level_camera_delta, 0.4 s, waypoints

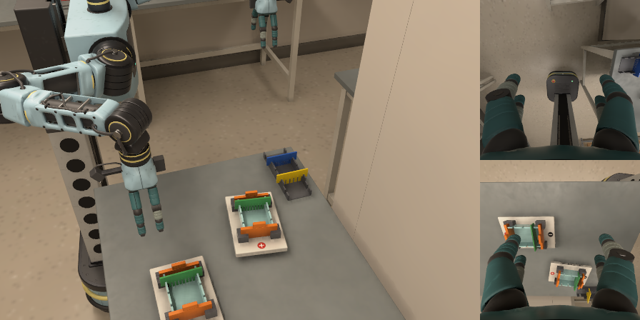R -200 711 678, 1 100 -1, -32 1 95, 112, tips 19 -66 131, 19 65 131, -19 65 131, -19 -65 132. L 79 649 1379, 0 100 0, 22 0 -98, 112, tips 19 66 131, 19 -66 131, -19 -66 131, -19 66 131. Base. Camera 921, 0 65 76, 100 0 0

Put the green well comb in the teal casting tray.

R494500506501500501500t500499500i500500500m500500500r500500500 L500500500500500500500 B500500500
